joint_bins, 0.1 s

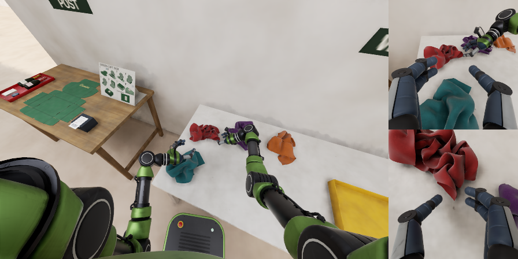R joints 4 29 55 51 -97 19, 680 -106 44, 46 48 -74, 77 -64 6, 42, tips 0 -30 145, 12 30 146, -12 30 146. L joints 10 -17 119 73 -87 28, 493 102 192, 81 -48 -35, -51 -86 0, 60, tips 0 39 146, 12 -38 147, -12 -38 147. Torso joints 639. Base. Head 8 52. Camera 108 10 857, 61 9 -79, 14 -99 0

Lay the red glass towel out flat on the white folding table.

127 133 117 128 133 124 86 128 128 128 128 128 128 128 128 128 128 128 128 128 128 128 122 128 128 128 128 128 128 128 128 128 128 128 128 128 128 128
